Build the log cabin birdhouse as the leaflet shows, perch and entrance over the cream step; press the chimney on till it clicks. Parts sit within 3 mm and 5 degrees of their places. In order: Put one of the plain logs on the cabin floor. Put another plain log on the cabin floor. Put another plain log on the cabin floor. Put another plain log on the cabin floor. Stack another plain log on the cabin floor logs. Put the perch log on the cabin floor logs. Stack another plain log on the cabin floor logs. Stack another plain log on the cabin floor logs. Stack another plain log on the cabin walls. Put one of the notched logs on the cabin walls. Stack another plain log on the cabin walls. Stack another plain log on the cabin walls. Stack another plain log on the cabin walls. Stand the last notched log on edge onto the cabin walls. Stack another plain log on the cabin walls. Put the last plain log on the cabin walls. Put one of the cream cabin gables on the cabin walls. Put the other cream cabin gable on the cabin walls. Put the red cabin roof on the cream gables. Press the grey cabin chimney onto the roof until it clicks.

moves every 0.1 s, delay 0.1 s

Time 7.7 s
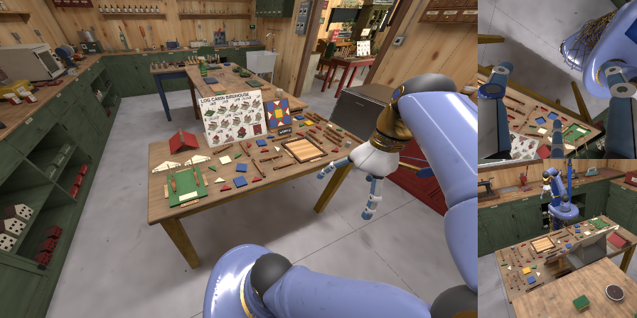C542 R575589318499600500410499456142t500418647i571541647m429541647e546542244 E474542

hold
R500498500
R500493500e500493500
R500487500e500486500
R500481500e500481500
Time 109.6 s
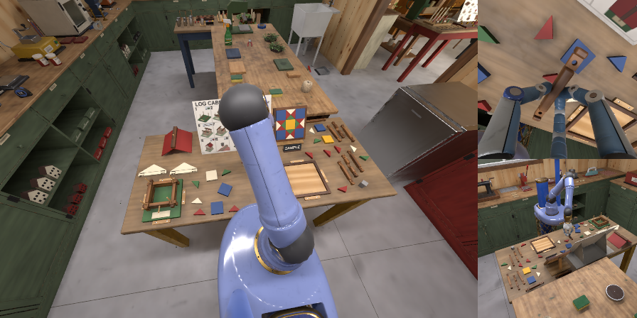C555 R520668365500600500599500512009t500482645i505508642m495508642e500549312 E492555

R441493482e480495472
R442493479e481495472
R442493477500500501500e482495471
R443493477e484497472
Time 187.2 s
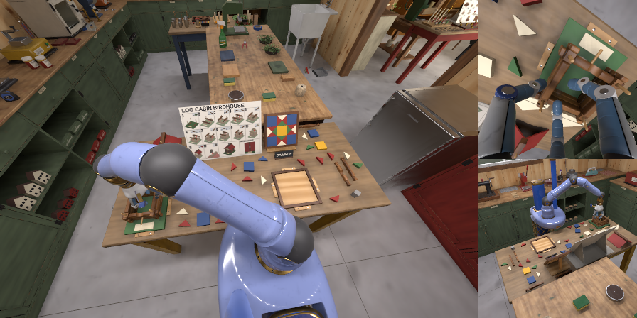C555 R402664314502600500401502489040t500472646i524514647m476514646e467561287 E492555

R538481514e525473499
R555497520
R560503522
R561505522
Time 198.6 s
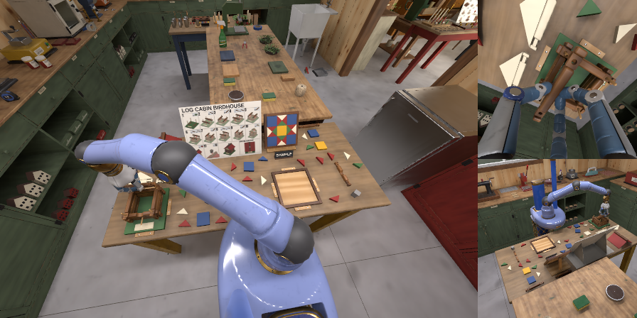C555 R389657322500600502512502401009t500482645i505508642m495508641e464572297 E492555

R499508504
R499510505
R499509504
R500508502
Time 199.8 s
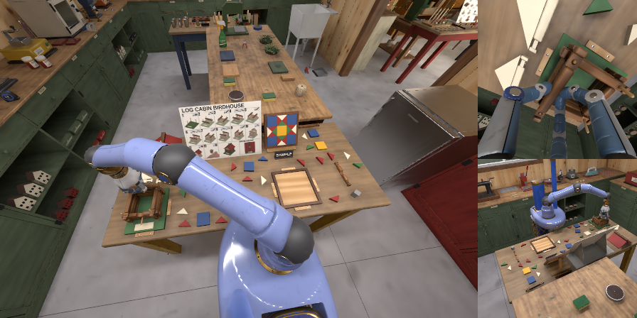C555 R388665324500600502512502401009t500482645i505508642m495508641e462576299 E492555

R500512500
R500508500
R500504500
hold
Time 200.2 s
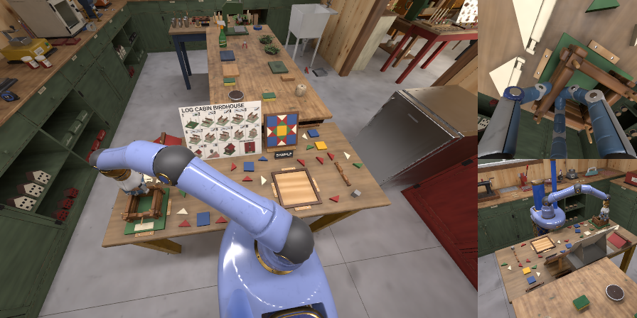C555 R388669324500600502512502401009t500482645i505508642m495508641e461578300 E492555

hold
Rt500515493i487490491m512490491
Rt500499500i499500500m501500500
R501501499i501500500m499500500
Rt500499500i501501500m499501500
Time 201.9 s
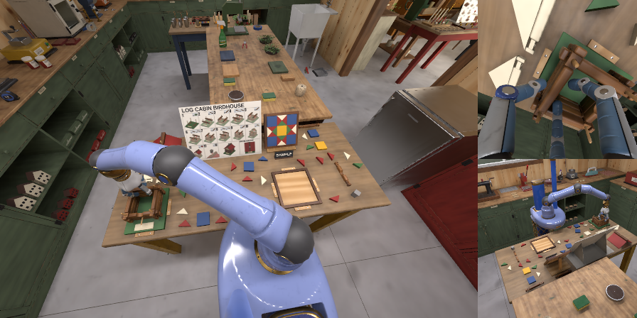C555 R388669324500600502512502401041t500472647i524514647m476514646e461578299 E492555

R500497499
R500493499
R500483500
R501470500
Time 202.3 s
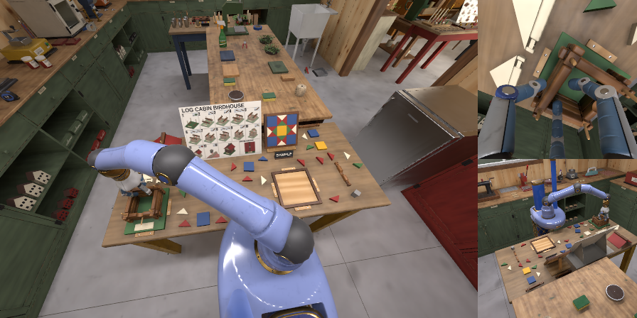C555 R388668323500600502512502401041t500472647i524514647m476514646e461577299 E492555

R501466500
R500469500
R500478500
R500490500
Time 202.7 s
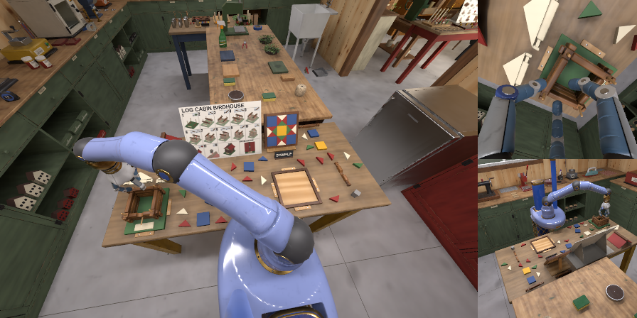C555 R388654323500600502512502401041t500472647i525514647m476514646e464572298 E492555

hold
hold
hold
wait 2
R501500500
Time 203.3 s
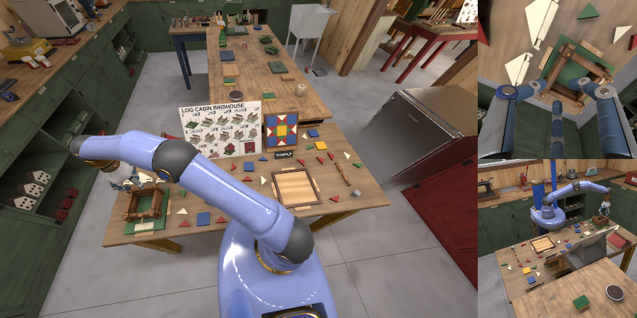C555 R388653323500600502512502401041t500472647i525514647m476514646e464571298 E492555

hold
hold
hold
R516501505501504500500t500495500i505503500m495503500
R533503510501509500500t500489500i510505500m490506500
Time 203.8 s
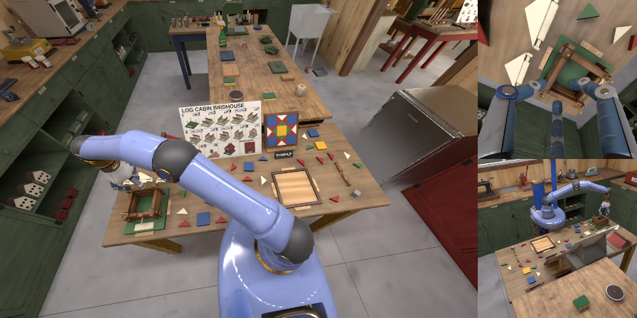C555 R388653323500600502512502401041t500472647i525514647m476514646e464571298 E492555

R548503515501513500500t500485500i514508500m486508500
R556504517501515500500t500483500i515509500m485509500e531465499
R559504517501515500500t500483500i516509500m484509500e531467497
R560504517501515499500t500483500i516509500m484509500e530473498
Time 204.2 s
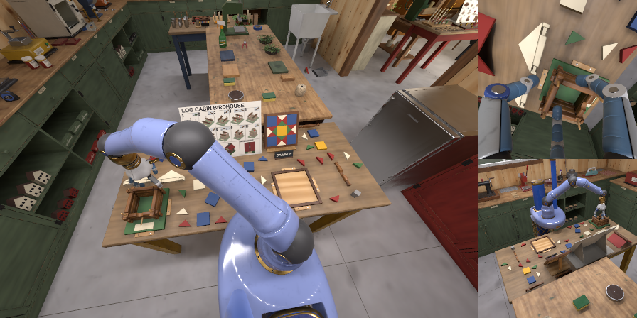C555 R408655329500600504494504400072t500456647i538522647m462522647e476557298 E492555

R560504518500516499500t500483500i516509500m484509500e528477499
R561505519500516499500t500483500i515509500m484509500
R561505519501516499500t500481499i515509499m485509499
R560505518501516498500t500484498i515509498m485509498
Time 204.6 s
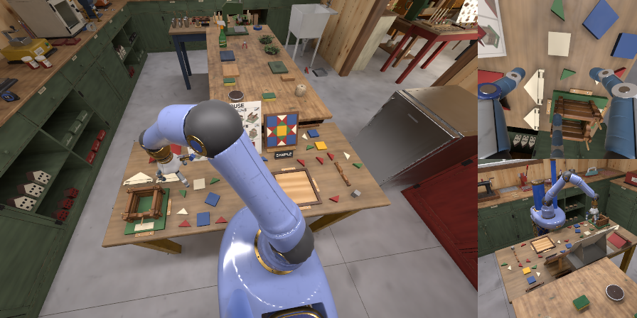C555 R434657337501600505471505404118t500433647i558533647m442533647e489546298 E492555

R560505518501516498500t500484496i515509495m485509495
R560505518501516499500t500485493i515509492m485509492
R561505518501515499500t500483489i515509489m485509489
R561506518501515498500t500484488i514508490m486508490
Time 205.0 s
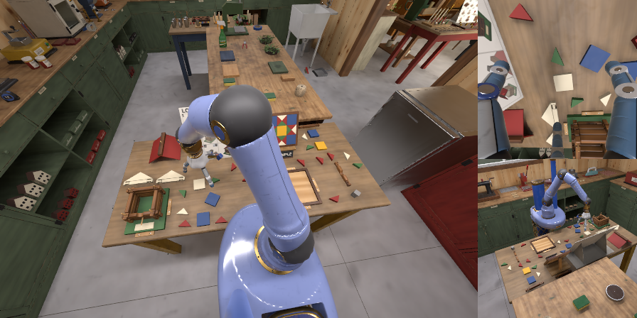C555 R457659344503600506451507413142t500414644i574543644m425543644e500541298 E492555

R560506519500516498500m491505493
R560505519500516498500t500496496
R560505518501516498500e513499506
R560505518501516498500e512501507
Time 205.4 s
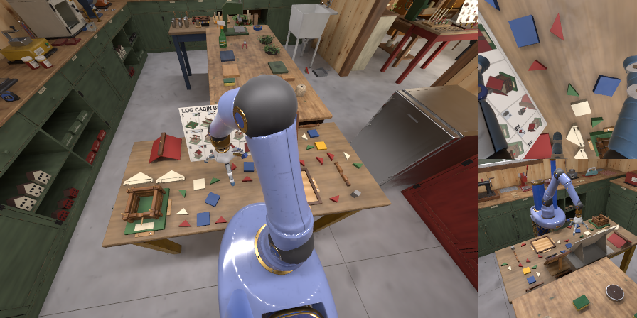C555 R487662353506600506430509429142t500396631i590552633m410552633e508539301 E492555

R560505518501515498500e514502511
R561506518501515499500e515503514
R561506518501516499500e515505515
R561505518501516498500
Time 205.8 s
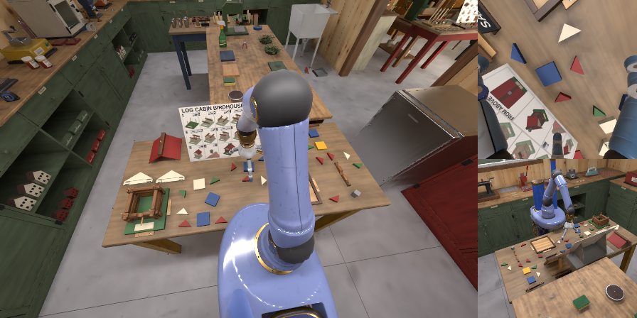C555 R510664360508599506417510445142t500396631i590552633m410552632e515539305 E492555

R561505517501516498500
R560505516501516498500
R562506515501515498500
R562506513500512498500
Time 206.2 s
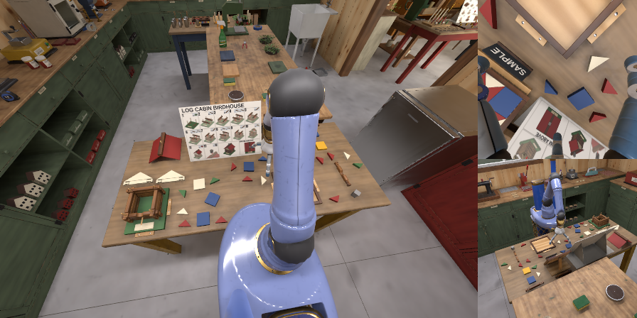C555 R540666368511599504405512470142t500396631i590552633m410552632e523543313 E492555

R562505509500510499500
R562505506501508499500
R563505503
R562506499501501499500e530511509
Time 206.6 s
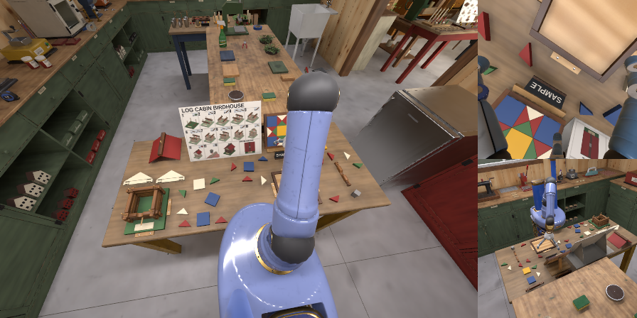C555 R567669372513599502402513485142t500396631i590552633m410552632e535548320 E492555

R562506494
R562505492
R563505489
R562505487
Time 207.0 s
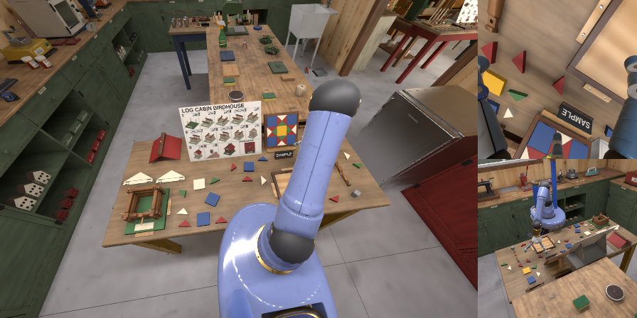C555 R594672371513599502402513486142t500396631i590552633m410552632e550553323 E492555

R561505486
R562505486
R562506486e534521496
R561506485
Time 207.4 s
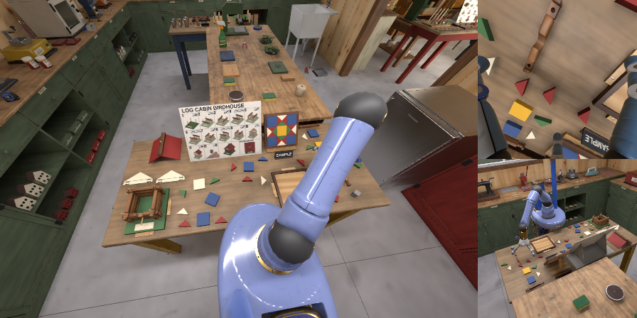C555 R621674365513599502402513486142t500396631i590552633m410552632e567560321 E492555

R556505486
R550504488
R535503491
R520502495
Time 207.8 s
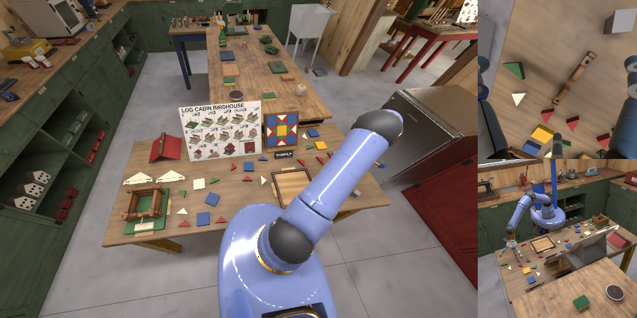C555 R645676359513599502402513486142t500396631i590552633m410552632e581570319 E492555

R508500498
R503500500
hold
hold
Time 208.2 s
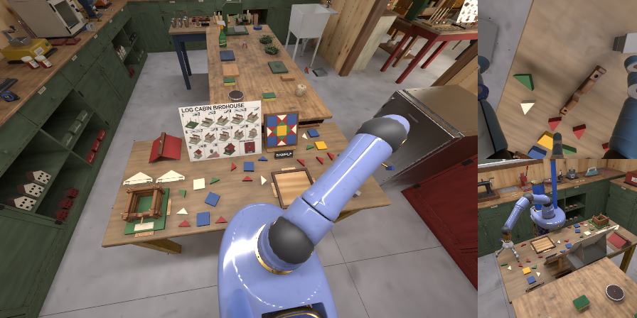C555 R651677358513599502402514486142t500396631i590552633m410552632e585573318 E492555

hold
hold
hold
R499513501500501500500
R499525502
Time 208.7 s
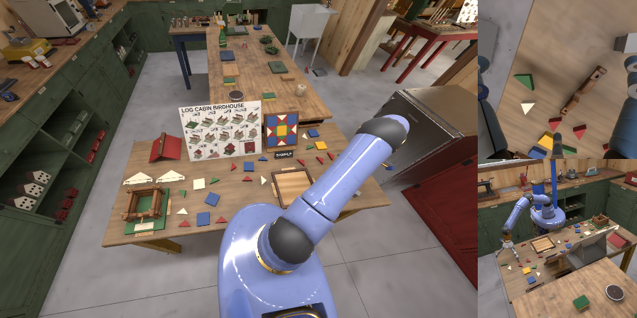C555 R651677358514599503402514486142t500396631i590552633m410552632e585573318 E492555

R499527502499501500500
R500521501
R500512500
hold
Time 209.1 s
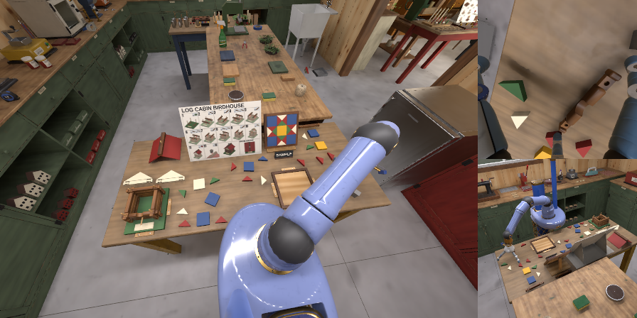C555 R651687359514599501402514488142t500396631i590552633m410552632e587579320 E492555

hold
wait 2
Rt500502502i499499500m503498502
Rt500508507i494496504m508495506
Rt500512509i491494507m510494508
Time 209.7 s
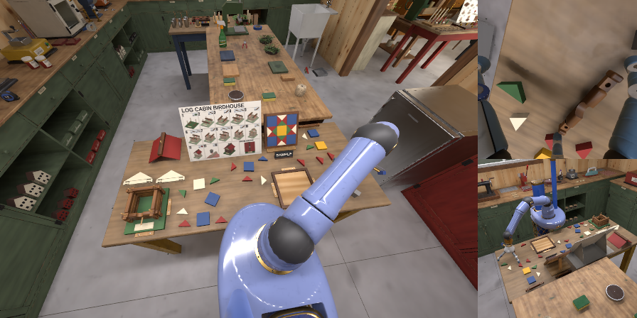C555 R651688358514599501402514488142t500397632i589552633m411551633e587580320 E492555

Rt500501501i499499501m502499501
Rt500504502i493496504m507496504
Rt500507504i489494506m511494506
Rt500510505i487493507m513493507
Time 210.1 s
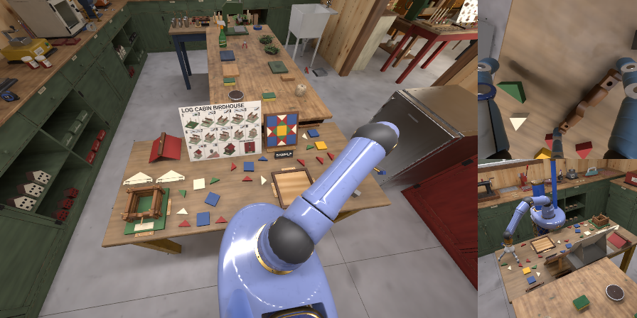C555 R651688358514599501402514488142t500404637i584548637m418547638e587580320 E492555

Rt500507503i488494506m512494506
hold
R500501500
hold
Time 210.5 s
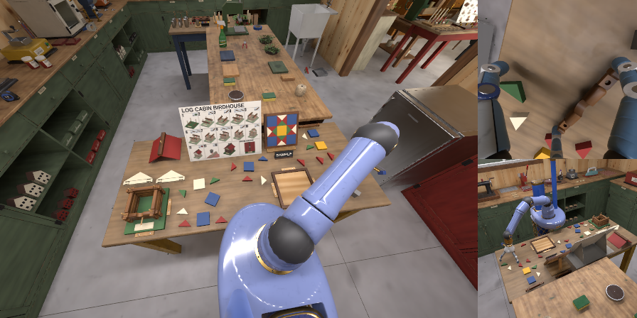C555 R651688358513599501402514488142t500414642i582544639m419543640e587580320 E492555

hold
hold
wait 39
R497492500501500490500
R493484500503500479500
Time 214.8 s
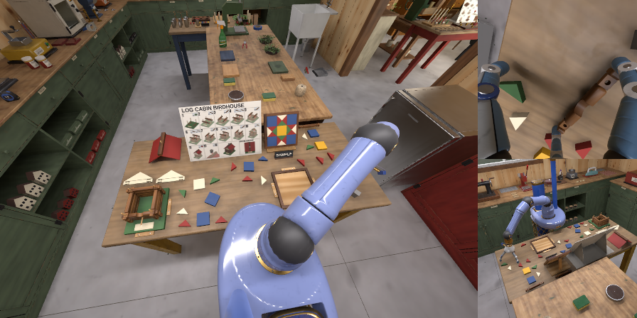C555 R651688358513599501402513488142t500414642i582544639m419543640e587580320 E492555

R488482500504500468500
R487486499504500461500
R485491500505500459500
R485492500505500460500e387569561
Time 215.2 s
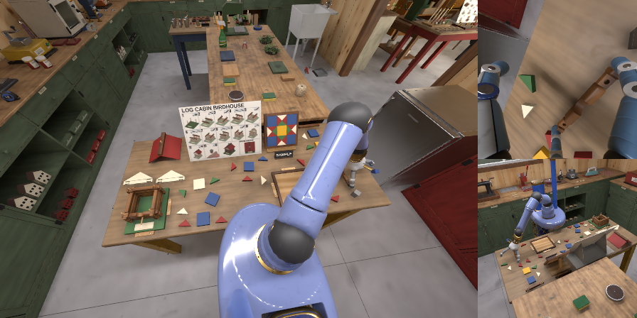C555 R648682358553585506416553489142t500414642i582543639m420542640e563570332 E492555

R488494500504500465500e402585542
R493499501503500473500e426585522
R496501501502500484500
hold
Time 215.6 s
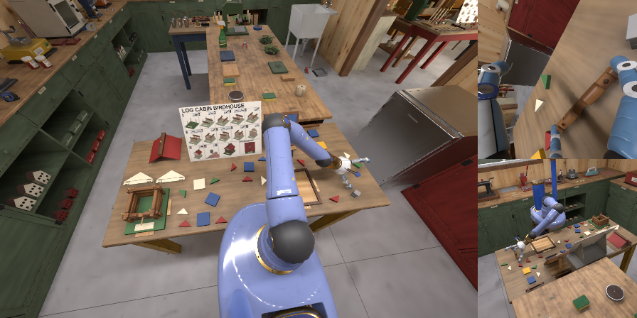C555 R644679357586551511450586494142t500414642i582541639m420541641e526598350 E492555

hold
hold
Ri490498504m510498504
Rt500495498i495500503m505501502
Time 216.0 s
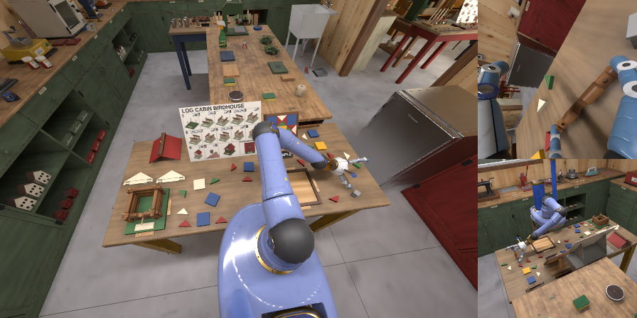C555 R644678358588546511455589495142t500414642i582541639m420540641e521605350 E492555

Rt500488493i503506497m495506496
Rt500484490i508511493m489510492
Rt500487492i509509493m489510492
Rt500493495i506506495m494508494
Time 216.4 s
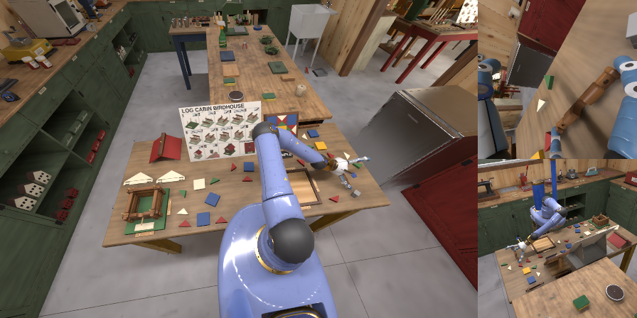C555 R644679358588546511455589495142t500403636i585546637m415546637e521605350 E492555

Ri502503498m499504498
hold
R500498500i499501500
R500486500
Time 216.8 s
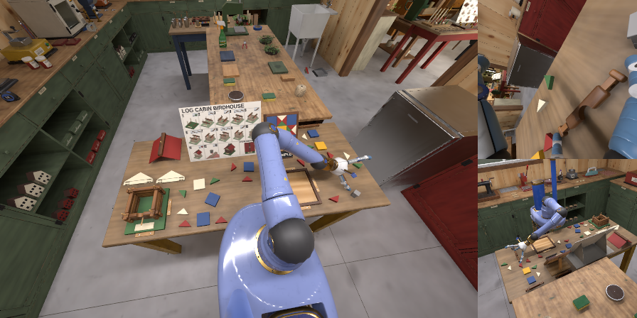C555 R644679358588545511455589495142t500396631i591552632m409552632e521605350 E492555

R500472500
R500458500
R500449500m500499500
R500446500
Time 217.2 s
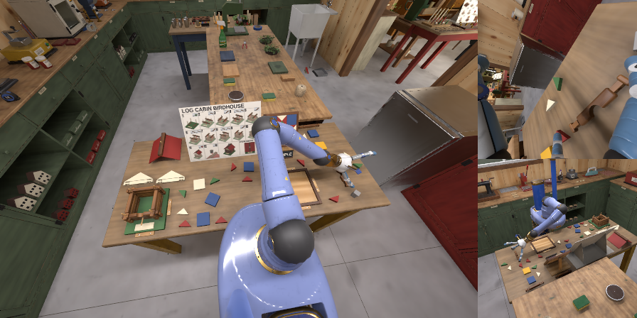C555 R644668358588545512455589494142t500396631i590552632m410553632e520595348 E492555

R501446500
R501448500
R500451500
R500460500
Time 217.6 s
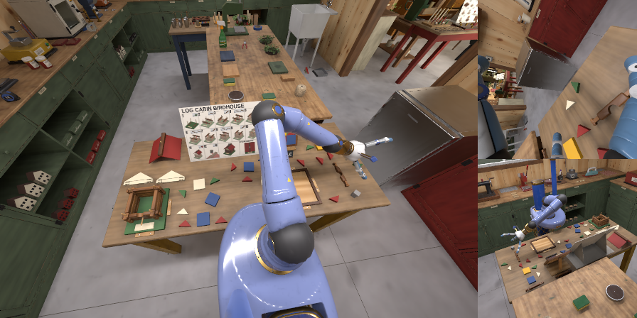C555 R644645358588546512455589495142t500396631i590552632m410552633e518576342 E492555

R500472500
R500486500500500499500
hold
hold
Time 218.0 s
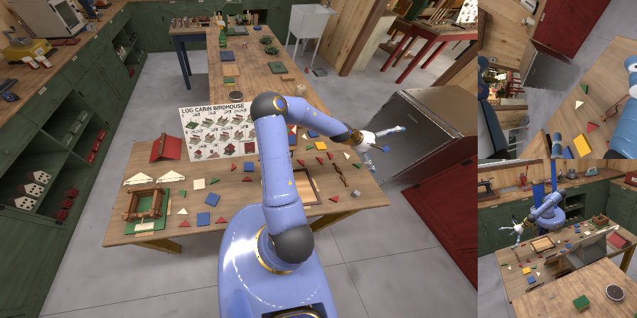C555 R644632358588546511455589494142t500396631i590552632m410552633e517568337 E492555

hold
R501500500499500500500
R502504498497500502500
R505512494494500506500
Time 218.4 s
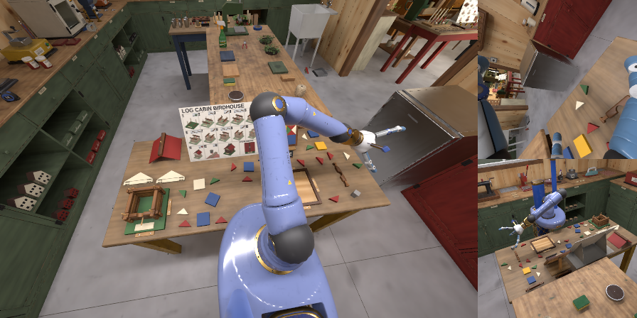C555 R644632358588545511455589494142t500396631i590552632m410552633e517568337 E492555

R509518488491500509500
R511521485488499513500
R512520482485498516500
R513515479484497517500e545478480
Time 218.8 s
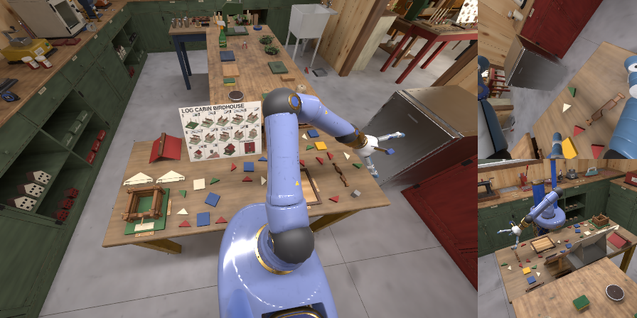C555 R647640353582557505444581483142t500396631i590552632m410552633e527563335 E492555

R512507477485496518500
R508499476489496519500
R498494474495500522500e543469455
R479494477502507526500e536469449
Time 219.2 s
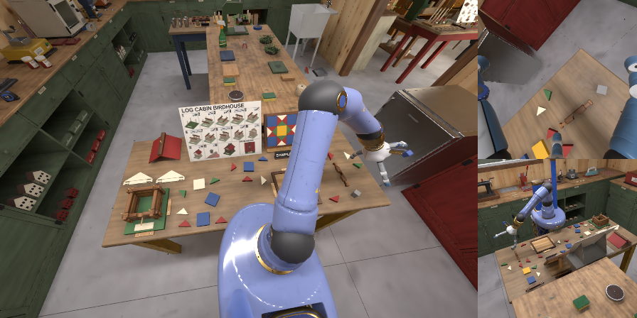C555 R651644343564577494427558464142t500396631i590552632m410552633e546553324 E492555

R461489484507512528500e525472448
R452481491508512527500e514475450
R451472495508510524500e506479454
R454466496506508521500e499483460
